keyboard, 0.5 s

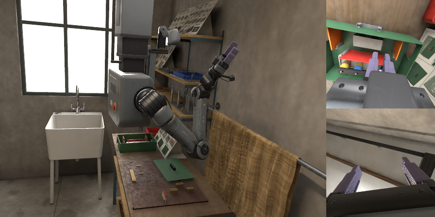R 326 -11 1154, 42 -85 -32, 18 -27 95, 94. L -150 772 2128, 0 100 0, 95 1 31, 15. Base. Camera 914, 2 25 97, 100 -8 0

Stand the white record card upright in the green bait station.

L> d30 f3 s78 e6 z37
